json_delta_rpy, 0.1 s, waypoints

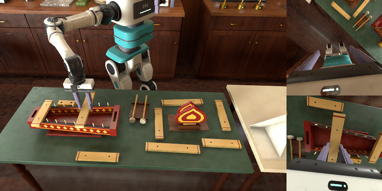R 330 -631 157, 0 0 -100, -75 -66 0, 41. L 305 -5 481, 0 0 -100, 0 -100 0, 128. Base. Camera 1018 -932 871, -51 53 -68, 72 69 0

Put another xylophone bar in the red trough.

{"right": {"position": {"x": 0.5, "y": 0.0, "z": -27.5}, "rotation": {"roll": 0.0, "pitch": 0.0, "yaw": 0.1}, "grip": 0.24}, "left": {"position": {"x": 0.0, "y": -0.1, "z": -0.1}}, "base": {"forward": -0.2, "left": 0.2, "turn_left": 0.0}}
